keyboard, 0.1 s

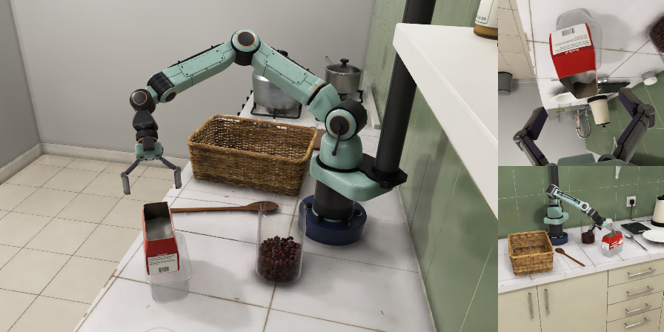R -183 458 744, 20 72 -67, 96 0 28, 92. Camera 634, 1 47 88, 100 -3 0

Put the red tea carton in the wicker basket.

> d1 f7 s4
